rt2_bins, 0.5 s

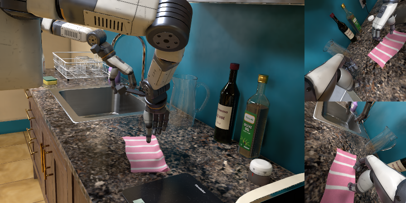R 425 -56 77, -2 -1 -100, 60 80 -1, 47, tips 15 16 124, 21 77 125, 4 78 126, -12 78 122, -27 80 109. L 427 185 157, 0 0 -100, -84 54 0, 32, tips 15 -23 124, 21 -70 125, 4 -70 125, -13 -70 121, -28 -72 109. Camera -14 -786 466, 49 82 -31, 87 -49 7

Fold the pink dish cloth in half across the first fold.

0 122 143 118 129 125 184 130 128 128 128 128 128 128 128 128 128 128 128 128 128 128 128 114 151 138 128 126 121 170 128 128 128 128 128 128 128 128 128 128 128 128 128 128 128
